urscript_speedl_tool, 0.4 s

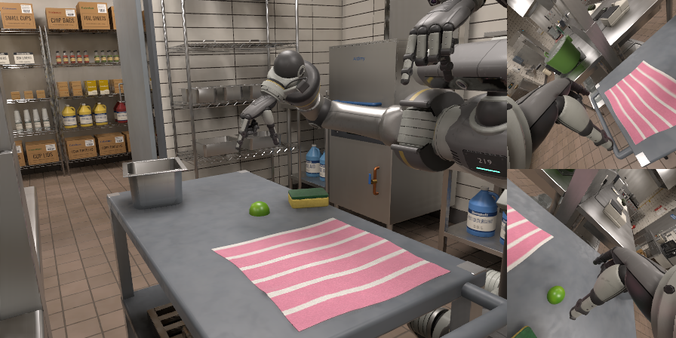R 1 167 925, 0 100 0, -92 0 -40, 61, tips 13 -11 103, 13 89 104, 5 37 63, -9 34 56, -18 33 50. L 267 20 622, 0 100 0, 87 0 49, 61, tips 13 11 103, 13 -89 104, 5 -36 63, -8 -34 56, -18 -32 50. Camera 1201, -1 24 97, 100 4 0

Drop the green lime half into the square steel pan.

speedl(in_tool([0.001, -0.001, 0.144, 0.00, 0.00, 0.00]), a=5) # right
rq_move(100) # right
set_thumb([0.001, 0.016, 0.003]) # right
set_index([0.000, -0.018, 0.003]) # right
set_middle([0.000, 0.000, 0.000]) # right
set_ring([0.000, 0.000, 0.000]) # right
set_little([0.000, 0.000, 0.000]) # right
speedl(in_tool([0.000, 0.000, 0.000, 0.00, 0.00, 0.00]), a=5) # left
rq_move(63) # left
set_thumb([0.000, 0.000, 0.000]) # left
set_index([0.000, 0.000, 0.000]) # left
set_middle([0.000, 0.000, 0.000]) # left
set_ring([0.000, 0.000, 0.000]) # left
set_little([0.000, 0.000, 0.000]) # left
